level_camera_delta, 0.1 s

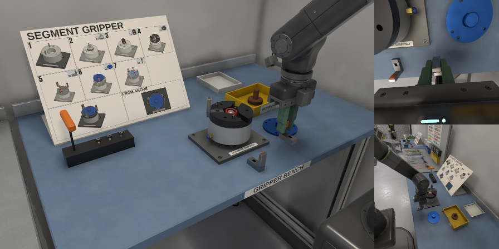R 251 392 657, -1 100 0, 85 1 53, 17. Base. Camera 459, 1 51 86, 100 -1 0

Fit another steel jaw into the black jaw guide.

R501492501500500500483 B500500500
